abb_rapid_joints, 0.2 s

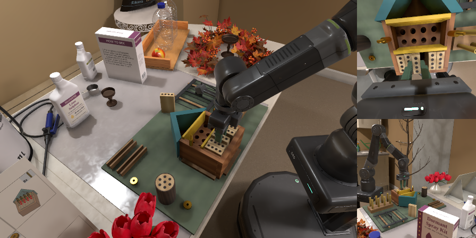R joints 0 26 101 0 53 38, 460 -67 137, 0 0 -100, -62 -78 0, 20. Torso joints 380. Camera 610 354 671, -3 -69 -73, -100 7 -2
MoveAbsJ [0.3,26.0,101.3,-0.1,52.6,38.4], vmax, fine, tool0;
g_MoveTo 20.4;
Set_torso [380.0];

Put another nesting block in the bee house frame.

MoveAbsJ [0.3,26.5,101.7,-0.1,51.8,38.4], vmax, fine, tool0;
g_MoveTo 0.4;
